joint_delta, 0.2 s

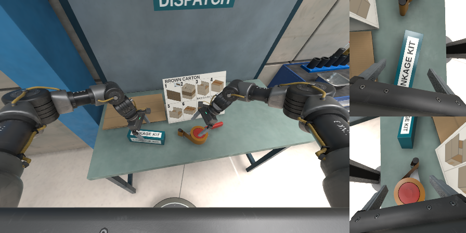R joints 78 27 -105 75 -49 25 -141, 546 -128 968, -18 54 -82, 97 23 -5, 110. L joints 75 32 -97 89 -61 0 -132, 526 169 959, -4 -31 -95, -99 11 0, 110. Torso joints 898. Base. Head 0 52. Camera 126 0 1588, 62 0 -78, 0 -100 0

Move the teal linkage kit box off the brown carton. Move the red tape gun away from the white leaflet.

R538479420446493505437500 B500500500
